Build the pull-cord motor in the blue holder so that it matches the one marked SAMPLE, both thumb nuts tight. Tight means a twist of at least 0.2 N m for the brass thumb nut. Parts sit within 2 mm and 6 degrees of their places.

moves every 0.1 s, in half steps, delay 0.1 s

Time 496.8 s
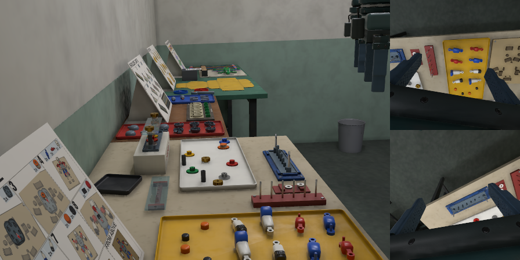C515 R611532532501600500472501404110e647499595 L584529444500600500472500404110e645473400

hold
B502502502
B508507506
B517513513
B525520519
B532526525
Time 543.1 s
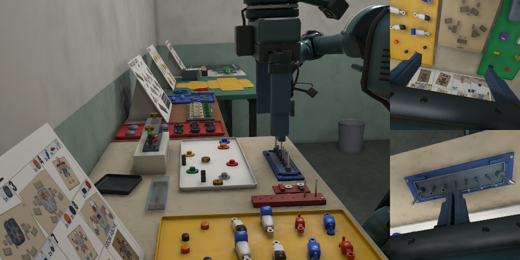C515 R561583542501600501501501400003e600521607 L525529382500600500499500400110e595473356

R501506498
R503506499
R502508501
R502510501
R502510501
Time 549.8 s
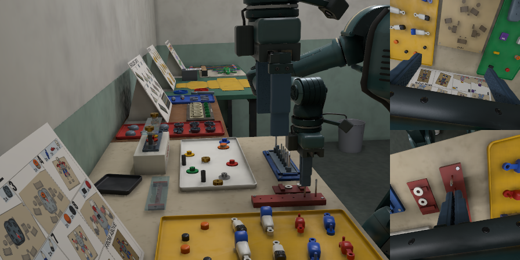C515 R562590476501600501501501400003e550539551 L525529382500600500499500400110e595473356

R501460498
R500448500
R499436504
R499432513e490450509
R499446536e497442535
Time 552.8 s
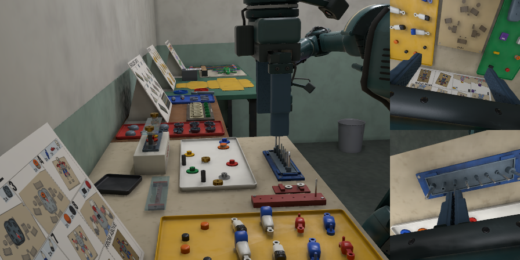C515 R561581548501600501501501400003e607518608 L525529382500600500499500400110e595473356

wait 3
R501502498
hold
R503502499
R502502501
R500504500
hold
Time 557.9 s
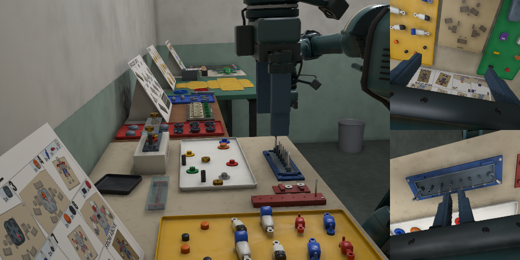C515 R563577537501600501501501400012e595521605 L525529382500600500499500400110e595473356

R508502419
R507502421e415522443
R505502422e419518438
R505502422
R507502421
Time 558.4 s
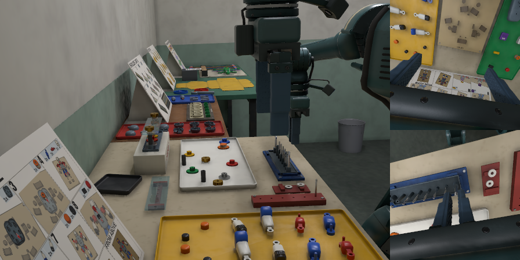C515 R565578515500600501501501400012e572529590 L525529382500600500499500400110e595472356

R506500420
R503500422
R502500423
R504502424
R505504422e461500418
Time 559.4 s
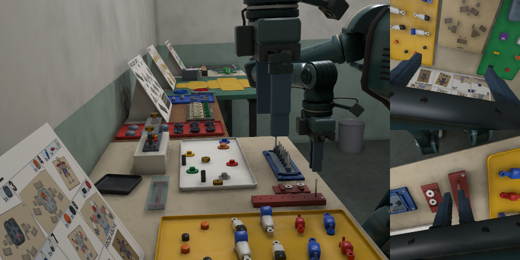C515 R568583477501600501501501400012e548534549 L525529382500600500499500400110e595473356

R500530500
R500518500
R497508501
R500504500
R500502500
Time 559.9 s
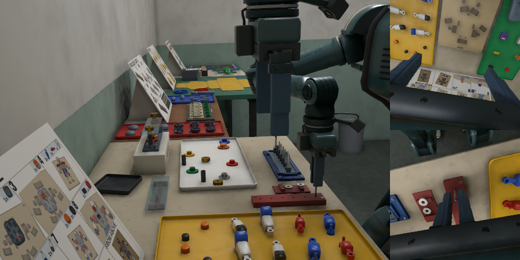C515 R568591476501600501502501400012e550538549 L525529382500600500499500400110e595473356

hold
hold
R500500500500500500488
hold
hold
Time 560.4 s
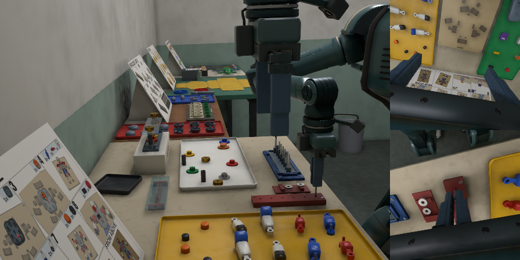C515 R568591476501600501502501400004e550538549 L525529382500600500499500400110e595473356

R498500499
hold
hold
R500488500
R500476500
R500458500
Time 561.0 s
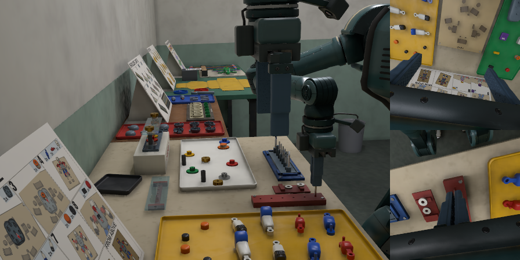C515 R568590476501600501501501400003e549537549 L525529382500600500499500400110e595473356

R500442500
R502432507
R502430518
R498448542
R497472563
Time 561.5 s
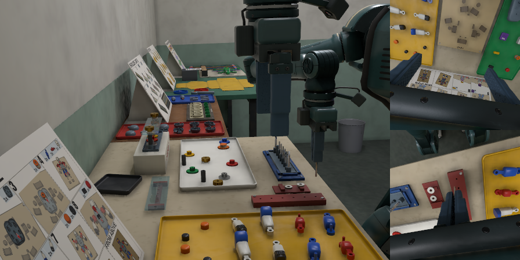C515 R568574477500600501501501400003e547529549 L525529382500600500499500400110e595473356

R495490578
R493496583
R492498585
R491496582
R494496581
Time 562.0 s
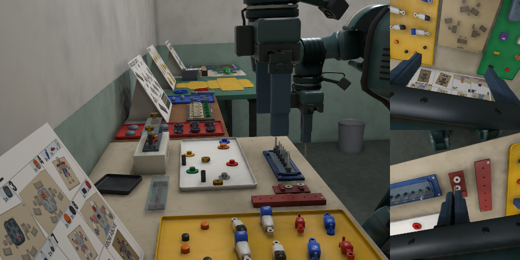C515 R566570498500600500502500400003e556526572 L525529382500600500499500400110e595473356

R496500582
R494502581
R492502581
R493500579
R493500579
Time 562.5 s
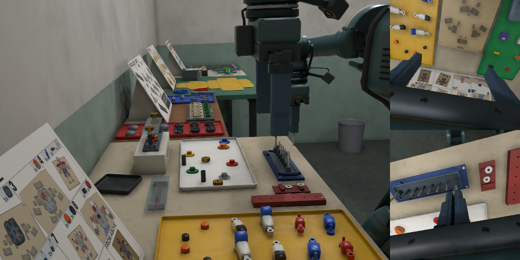C515 R564570520501600501502501400003e576523595 L525529382500600500499500400110e595473356

R494500581
R493498583
R493498583
R496502582
R495514573
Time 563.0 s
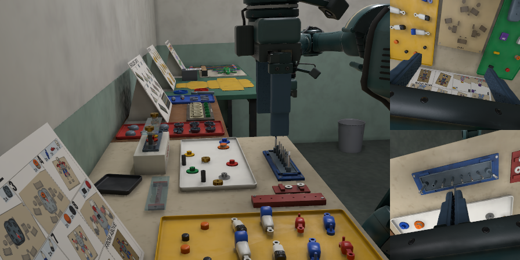C515 R562570542501600500502500400003e601517607 L525529382500600500499500400110e595473356

R494526558
R498536533
R500542511
R500532500
R499518497
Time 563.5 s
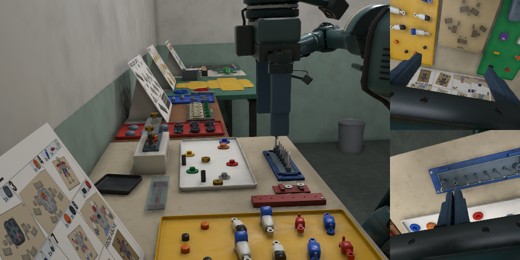C515 R561577555501600501502501400003e613515609 L525529382500600500499500400110e595473356

R500508500
R500506500
hold
R501502498
hold
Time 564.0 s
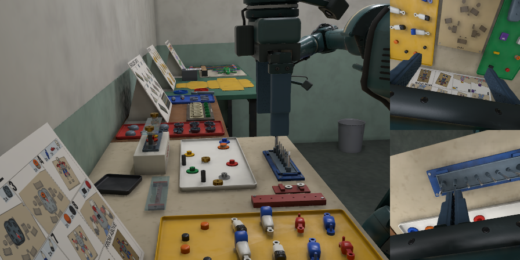C515 R561580554501600501502501400003e613516609 L525529382500600500499500400110e595473356

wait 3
R500502500
hold
R502502501
hold
hold
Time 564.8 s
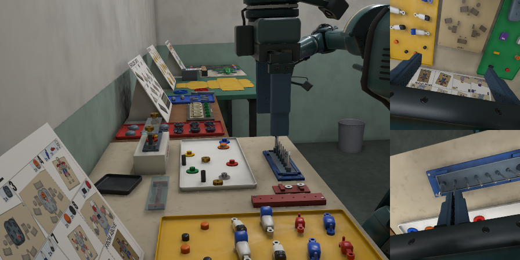C515 R561581554501600501502501400003e613516609 L525529382500600500499500400110e595473356

hold
hold
R500502500
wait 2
R500502500
R500504500
R500506500
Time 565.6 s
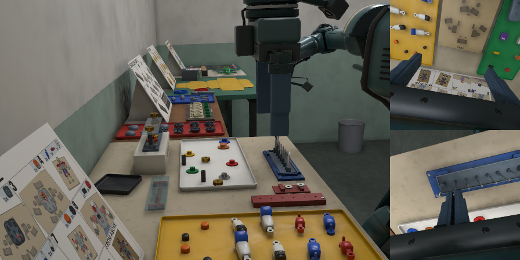C515 R561581554501600501502501400003e613516609 L525529382500600500499500400110e595473356

R500506500
R500504500
R500504500
R500506500
R498508499
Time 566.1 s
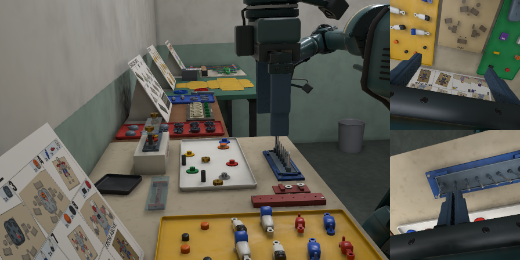C515 R561583554501600501502501400003e612516609 L525529382500600500499500400110e595473356

R498508499
R498508499
R500508500
R500510500
R500510500
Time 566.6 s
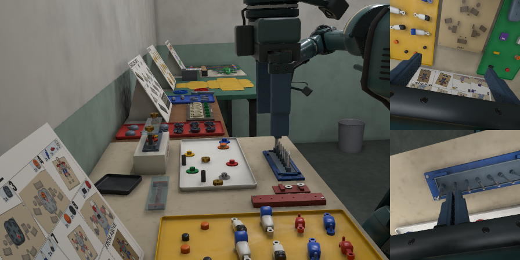C515 R561585554501600501502501400003e612517609 L525529382500600500499500400110e595473356

R500510500
R500510500
R500510500
R500508500
R500508500
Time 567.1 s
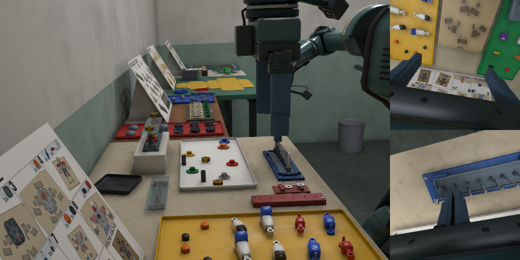C515 R561588554501600501501501400003e611517609 L525529382500600500499500400110e595473356

R500508500
R500506500
hold
R500502500
hold
R501504498
hold
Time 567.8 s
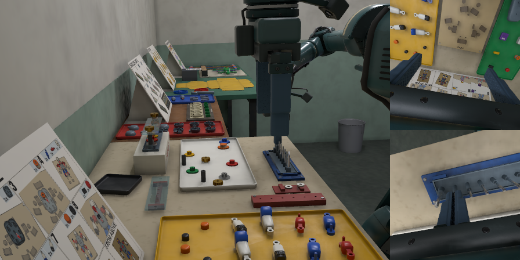C515 R561589554501600501502501400003e611518609 L525529382500600500499500400110e595473356

R500506500
hold
R500500500
hold
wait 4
R500500500500500500514
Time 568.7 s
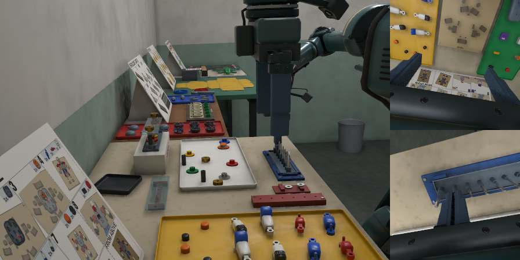C515 R561589554501600501502501400003e611518609 L525529382500600500499500400110e595473356

R500500500500500500509
hold
hold
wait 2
R500492500
R502484501
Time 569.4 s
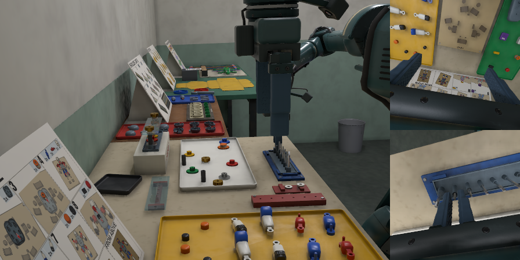C515 R561589554501600501502501400012e611518609 L525529382500600500499500400110e595473356

R502472501
R500464500
R496456499500504500500
R491454494500512500500
R481458484500522500500
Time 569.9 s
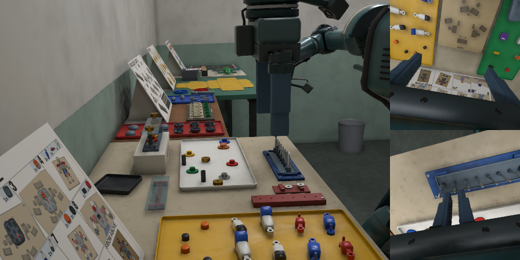C515 R561581554500600501500501400012e612516609 L525529382500600500499500400110e595473356

R471468476500532500500
R465482469500536500500
R462492466500538500500
R460496465500538500500
R458498466500536500500
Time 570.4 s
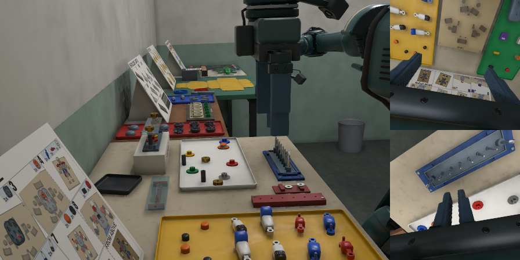C515 R553574547501600501472501404012e601519607 L525529382500600500499500400110e595473356

R458500466500536500500
R456500463500538500500
R458500464500538500500
R458500466499536502500e450504474
R459498467499536502500
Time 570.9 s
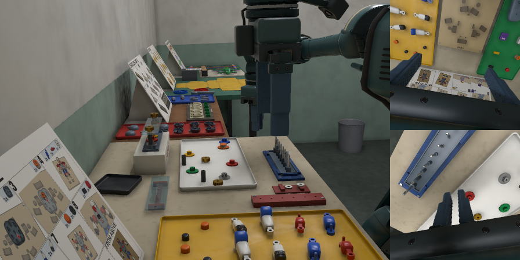C515 R542573538501600501441501420012e585524600 L525529382500600500499500400110e595473356

R460498465500536500500
R460500465500536500500
R459502467500538500500
R459502467499538502500
R459502467499536502500
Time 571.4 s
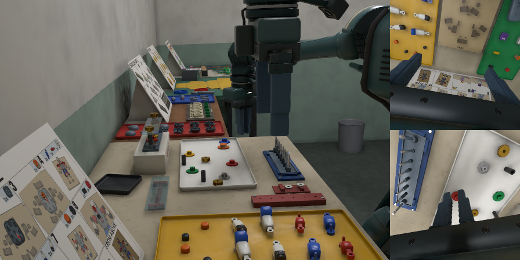C515 R531573529502600500417501445012e572525591 L525529382500600500499500400110e595473356

R458502464500536500500
R458504464500536500500
R463514468499536502500
R467524474499536502500
R478534480500534500500
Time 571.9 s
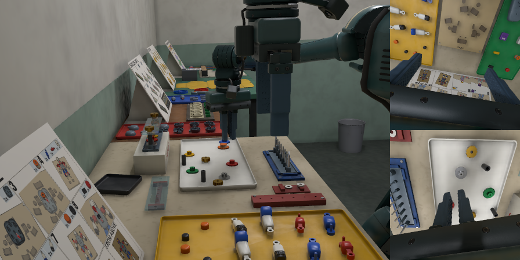C515 R520575520501600500403501476012e563527581 L525529382500600500499500400110e595473356

R487538489500530500500
R495538496499520502500
R500530500
R502520501500502500500
R501512503
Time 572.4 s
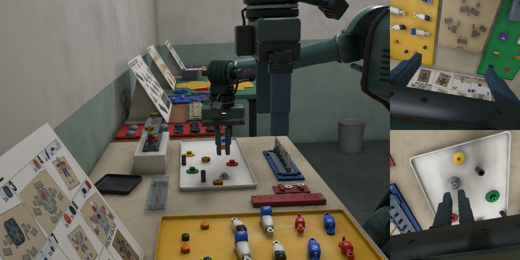C515 R517584517501600499400501499012e561532578 L525529382500600500499500400110e595473356

hold
R500502500
R500502500
hold
hold
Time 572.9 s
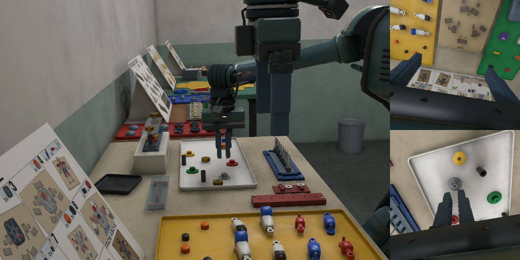C515 R517586517501600499400501499012e561533578 L525529382500600500499500400110e595473356

hold
R500506500500500500512
R500514500
R500524500
R502532501
R502538501
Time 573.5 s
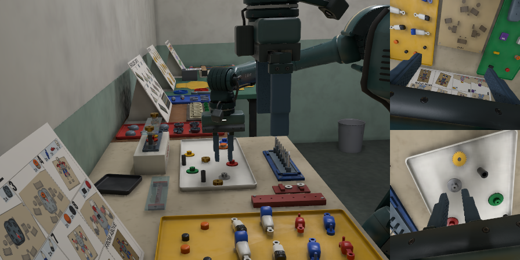C515 R517589518501600499400501499024e562534578 L525529382500600500499500400110e595473356

R500540500
R500536500
R500526500
R500516500
R500510500
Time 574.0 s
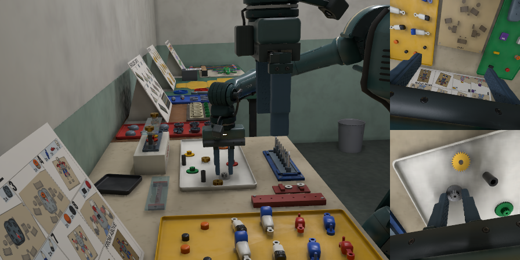C515 R517598518501600500400501499024e563538577 L525529382500600500499500400110e595473356

hold
R499502502
hold
R500502500
hold
hold
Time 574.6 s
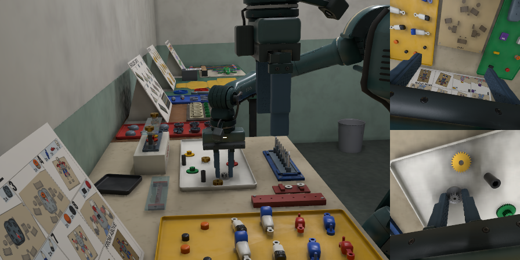C515 R517600518501600499400501499024e563538577 L525529382500600500499500400110e595473356

R500500500500500500476
hold
hold
hold
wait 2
R500490500
